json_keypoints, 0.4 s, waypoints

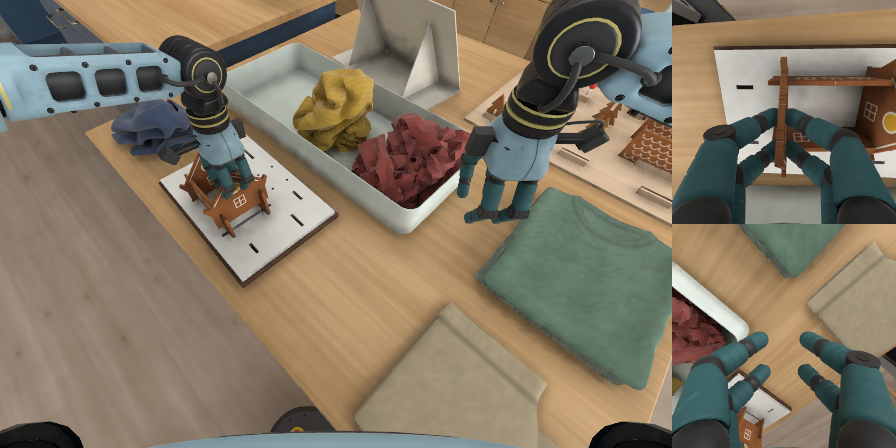R 400 -202 240, 0 0 -100, -100 0 0, 28, tips 19 -22 132, 19 22 131, -19 22 131, -19 -22 131. L 526 198 132, -8 1 -100, 74 67 -5, 0, tips 19 6 129, 19 -9 130, -19 -9 130, -19 7 129. Base. Head 0 55. Camera 127 0 580, 57 0 -82, 0 -100 0
{"right": {"points": [399.9, -202.6, 359.6, 423.9, -202.5, 239.6, 375.7, -202.5, 239.7], "thumb": [18.7, -22.0, 131.6], "index": [18.6, 22.4, 131.3], "middle": [-18.6, 22.1, 131.4], "ring": [-18.6, -22.0, 131.4]}, "left": {"points": [535.6, 196.1, 251.6, 533.2, 204.4, 131.5, 518.3, 191.1, 132.5], "thumb": [18.9, 6.3, 128.9], "index": [18.6, -9.3, 130.2], "middle": [-18.6, -9.0, 130.2], "ring": [-18.6, 6.8, 129.5]}, "base": [0.0, 0.0, 0.000], "head": [0.000, 0.961]}

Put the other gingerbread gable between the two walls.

{"right": {"points": [399.7, -202.4, 359.7, 423.7, -202.3, 239.6, 375.6, -202.3, 239.7], "thumb": [18.7, -21.3, 131.5], "index": [18.6, 22.1, 131.3], "middle": [-18.6, 22.2, 131.4], "ring": [-18.6, -21.6, 131.3]}, "left": {"points": [535.2, 196.7, 245.1, 532.8, 205.0, 125.0, 518.0, 191.6, 126.0], "thumb": [18.7, -11.6, 119.2], "index": [18.6, 19.8, 112.2], "middle": [-19.6, 19.9, 112.3], "ring": [-19.6, -20.3, 112.2]}, "base": [0.2, -0.1, -0.001], "head": [-0.002, 0.960]}
